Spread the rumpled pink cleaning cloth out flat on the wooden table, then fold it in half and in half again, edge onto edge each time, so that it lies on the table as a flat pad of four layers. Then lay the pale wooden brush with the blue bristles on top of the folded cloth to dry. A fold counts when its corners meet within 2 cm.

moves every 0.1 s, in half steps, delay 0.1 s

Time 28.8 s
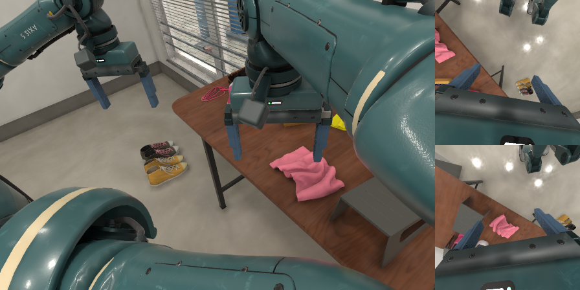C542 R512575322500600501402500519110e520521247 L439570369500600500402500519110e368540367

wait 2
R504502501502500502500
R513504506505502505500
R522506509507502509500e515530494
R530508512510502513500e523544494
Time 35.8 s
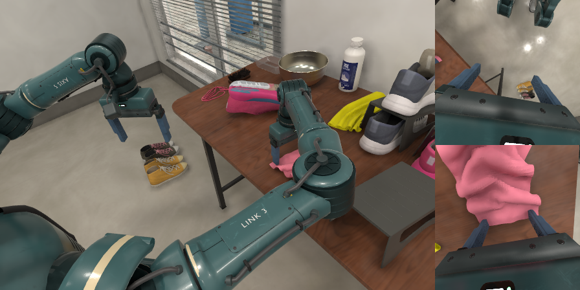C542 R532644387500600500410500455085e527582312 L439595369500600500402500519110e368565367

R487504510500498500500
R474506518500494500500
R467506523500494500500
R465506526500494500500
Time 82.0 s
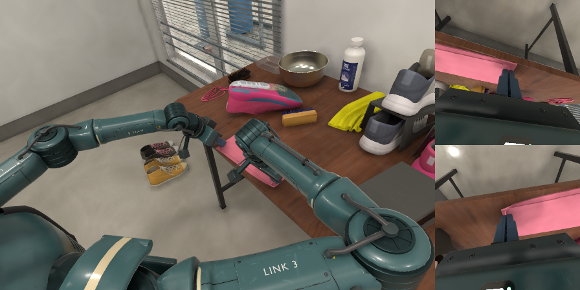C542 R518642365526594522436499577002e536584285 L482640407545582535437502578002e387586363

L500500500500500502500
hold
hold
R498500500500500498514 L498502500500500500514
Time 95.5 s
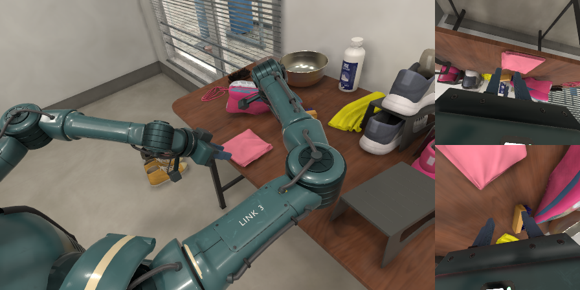C542 R531626412526590535470473592063e524582317 L485623378558572538445500583030e379572365

R530496562511526478500 L452476501492498513500
R527508546509520482500 L444474507492498513500
R521520529506514487500e472504529 L437476514492498511500
R516522514505510491500 L445480512493500509500
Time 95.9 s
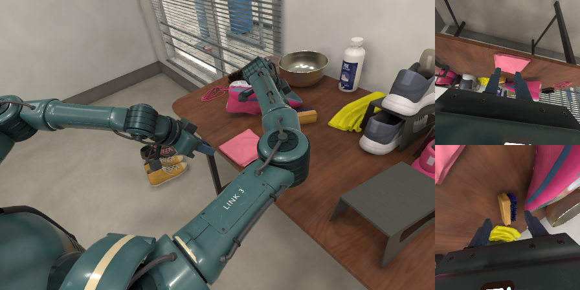C542 R537626423545582535481470594070e515583328 L473617379551579535444500583029e372566366

R511516508503506493500 L461486510495500507500
R507512505 L479494505497500505500
hold
hold
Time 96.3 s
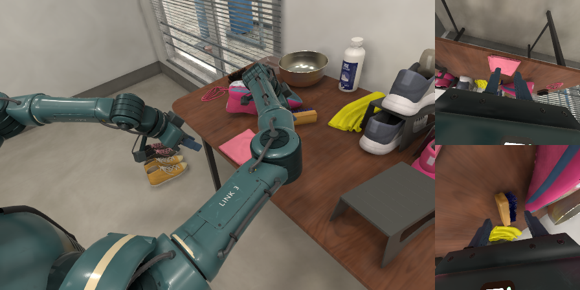C542 R539630425549580534484470594070e512584331 L466615381548582532444500583029e365564368

hold
R509512503502500500500
R518524509502500500503
R522534513
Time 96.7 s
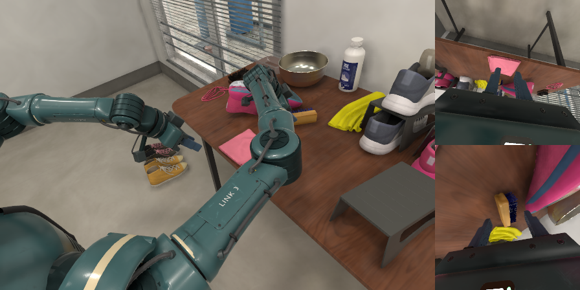C542 R540631425549580535483469594070e512584331 L466615380548582532444500583029e365564368

R523534515500500500495
R521532515
R518526511502500500468
R509518507
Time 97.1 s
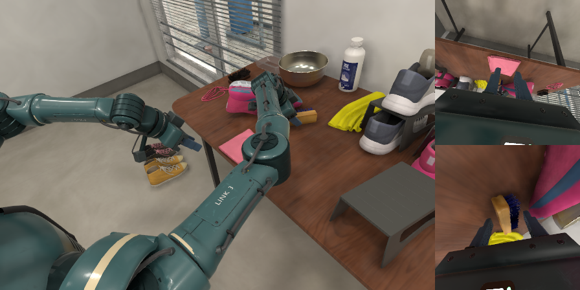C542 R545638428549580535483469594062e508588334 L466615381548582532444500583029e365564368

R504510501
hold
hold
hold
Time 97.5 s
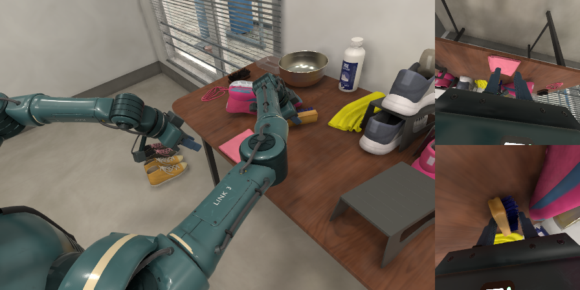C542 R546639429549579536483468593047e507589335 L466615380548582532444500583029e365564368

R497492494498498500500 L489498508498498502500
R492472487496496501500 L472494514497494505500
R482450476494492499500 L453490523493492507500
R469436468493488497500 L439488528491490509500
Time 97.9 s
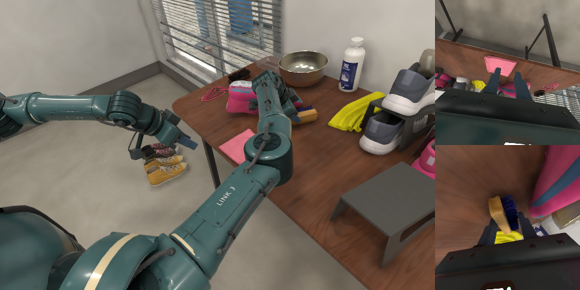C542 R545635427549580535481470594044e509588334 L462614383545583532442500581029e363564368

R447454460491486497500e539464462 L439488528491490509500
R427480457489484496500 L447490522493492509500
R416498454489482496490 L453492523493492509500
R414502453489482496500 L453490523495492507500
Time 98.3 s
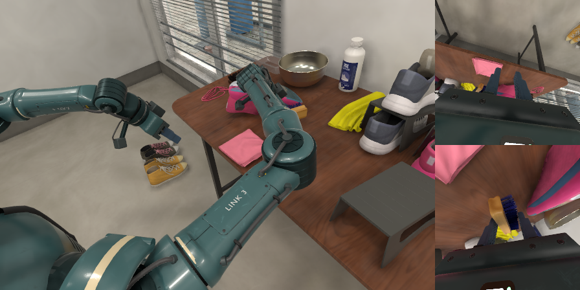C542 R532627419547581535470477593044e517582326 L450611388537588530437501577029e355562369

R416502452488484498500 L453490521495492507500
R416500452488484498500 L453492521495494507500
R420502456489484496500 L457494521493494507500
R425506459489486496500e500488498 L460492518493494507500
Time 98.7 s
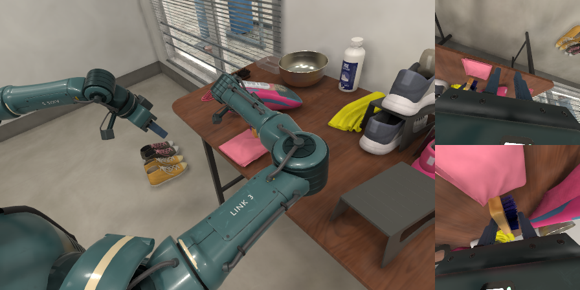C542 R514628409545583535458485590044e520581322 L440610393531591528433500574029e348562369

R436510467491490497500 L472494514497494507500
R449514473494492499500 L481496509499496504500
R462518479496494501500 L488500504
R471516484496496499500 L492498503
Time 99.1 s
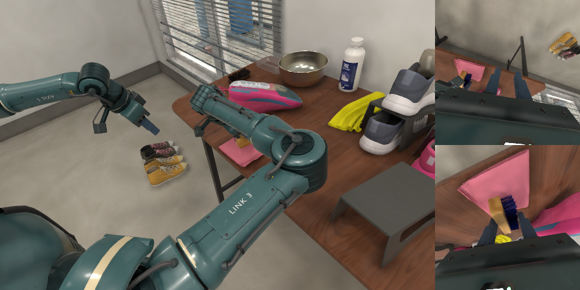C542 R502630403543584534452490587044e520579322 L434608396527593526430500572029e345561369

R483510493
hold
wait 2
R500500498
R498504498
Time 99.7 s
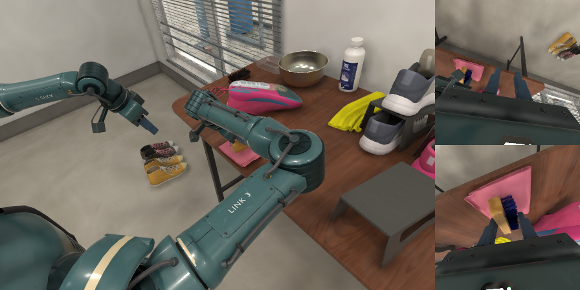C542 R498632401544584533450492586044e519580323 L434608396527593526430500572029e345561369

R498508498
R496510499500498500500
R498510498
R498512498
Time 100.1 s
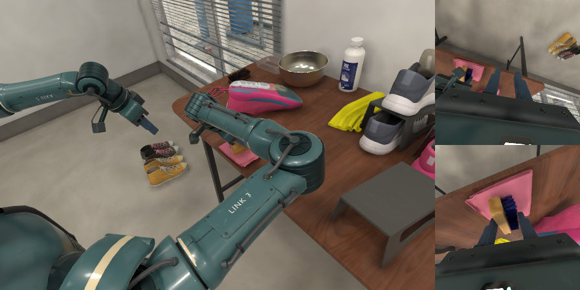C542 R498634401543584533450492586044e519581323 L434608396527593526430500572029e345561369

R498512498
R498512498
R500510500
R500512500
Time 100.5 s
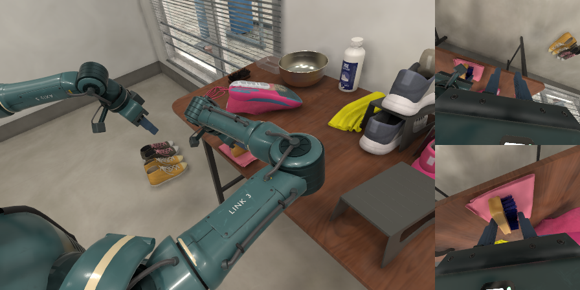C542 R497636401543584534450492586044e520582323 L434608396527593526430500572029e345561369

R500498500
R502498500
hold
hold
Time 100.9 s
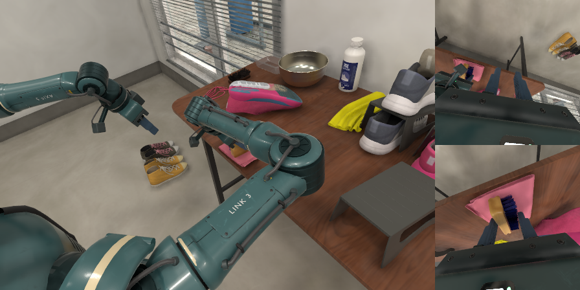C542 R497636401543584533450492586044e519582323 L434608396527593526430500572029e345561369

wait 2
R502502500500500500515
R502502500500500500522
R500502500
hold
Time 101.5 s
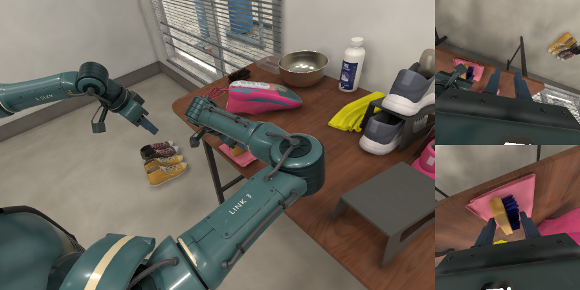C542 R498636401543584533450492586057e520582323 L434608396527593526430500572029e345561369

hold
R498498498
R493486493
R486468488500500500503
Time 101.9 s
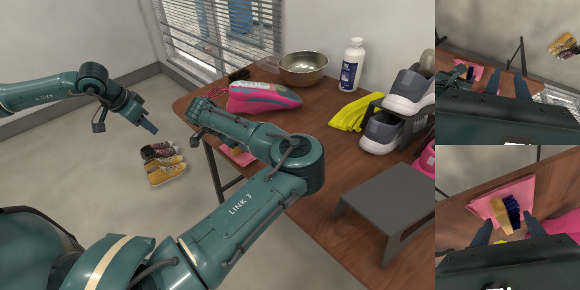C542 R497636401543584533450492586066e520582323 L434608396527593526430500572029e345561369

R476450477
R473438468
R481436454
R489438443e514468474
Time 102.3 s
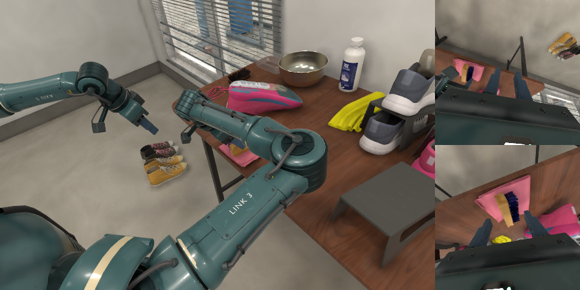C542 R493627396543584534450492586069e520579322 L434608396527593526430500572029e345561369

R496444436
R502448433
R503450431
R504452435
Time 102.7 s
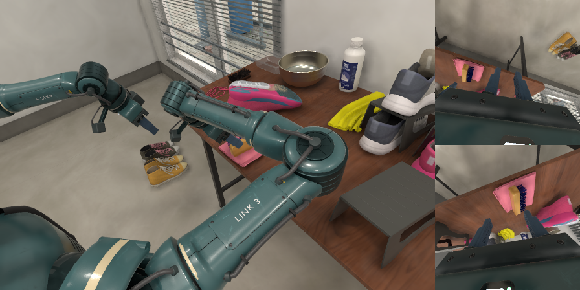C542 R491614383543584534450491586069e524573315 L434608396527593526430500572029e345561369

R502462449
R503474465e505480479
R501488482e502484488
Re499492496
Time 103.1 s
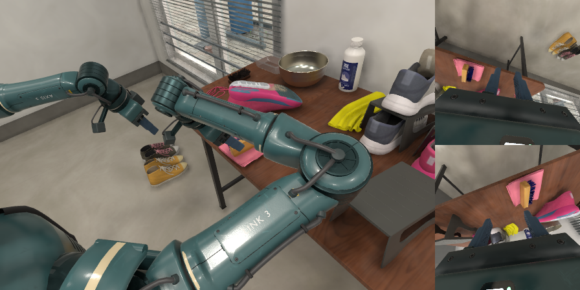C542 R492606372543584534450491586069e527570308 L434608396527593526430500572029e345561369

hold
hold
hold
R500500500
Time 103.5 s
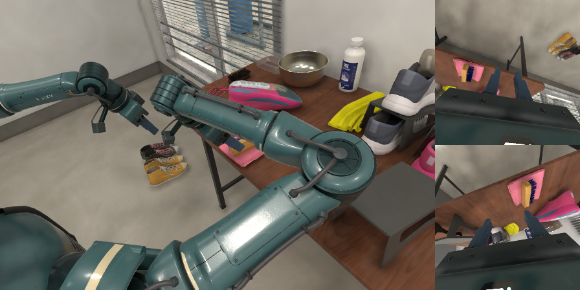C542 R492605371543584533450491586069e527569307 L434608396527593526430500572029e345561369

hold
hold
hold
hold
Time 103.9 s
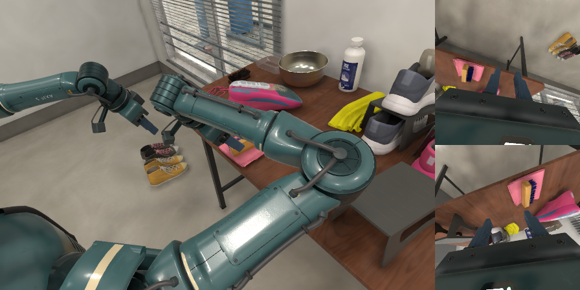C542 R492605371543584533450491586069e527569307 L434608396527593526430500572029e345561369

hold
hold
hold
hold
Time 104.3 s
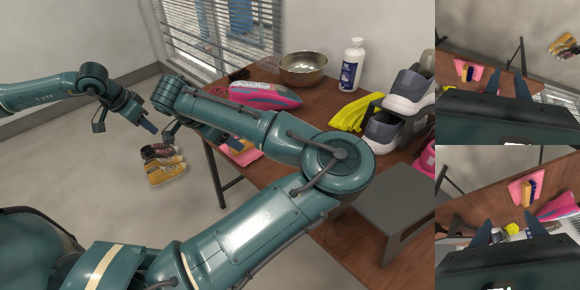C542 R492605371543584533450491586069e527569307 L434608396527593526430500572029e345561369

done
